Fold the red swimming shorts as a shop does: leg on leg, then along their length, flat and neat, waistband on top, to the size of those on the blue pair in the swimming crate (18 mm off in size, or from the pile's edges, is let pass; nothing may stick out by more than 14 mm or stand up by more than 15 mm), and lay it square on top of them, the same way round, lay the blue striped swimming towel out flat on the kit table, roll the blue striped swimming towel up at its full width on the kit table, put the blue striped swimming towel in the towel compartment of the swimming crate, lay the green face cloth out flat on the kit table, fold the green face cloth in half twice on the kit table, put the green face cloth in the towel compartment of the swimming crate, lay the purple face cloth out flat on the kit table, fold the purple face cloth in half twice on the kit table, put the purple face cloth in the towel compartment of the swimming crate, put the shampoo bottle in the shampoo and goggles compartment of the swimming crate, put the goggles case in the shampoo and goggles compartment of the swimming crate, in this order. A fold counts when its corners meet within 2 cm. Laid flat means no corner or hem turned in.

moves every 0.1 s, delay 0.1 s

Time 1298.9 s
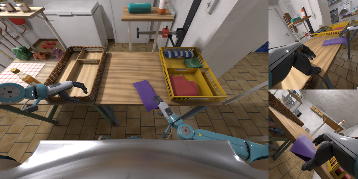C557 R536637310477581554469441574086t515496624i521597625m504597625e616581241 L428600308540592498450520416041t515481625i521425625m504425625e363531234 E500557

R491504520
R490501523e491507516
R492500520
R496500511
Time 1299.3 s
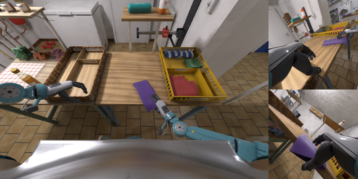C557 R533640317476579557470439573086t515496624i521597625m504597625e611585244 L428600308539592498450520416041t515481625i521425625m504425625e363530234 E500557

hold
hold
hold
hold
R501497499503500502500t500501500i500499500m500499500
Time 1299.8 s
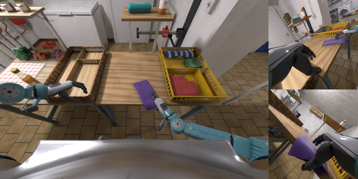C557 R531640319476579556469439573086t515496624i521597625m504597625e610586246 L428600308539592498450520416041t515481625i521425625m504425625e363530234 E500557

R501495497506500503500t500502500i500498500m500498500
R502495497508500503500t500505501i500497501m500499500
R501494497508500503500t500502500i500498500m500498500
R501491498t500503500i500498500m500499500
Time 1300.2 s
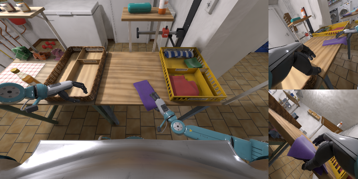C557 R532637319473573563472431567081t515499625i521595626m504596625e610586244 L428600308539592498450520416041t515481625i521425625m504425625e363530234 E500557

R500489498t500506500i500496500m500498500
R500488499t500502500i500497500m500496500
R500488498499499500500t500502500m500498500
R501489499m500499500
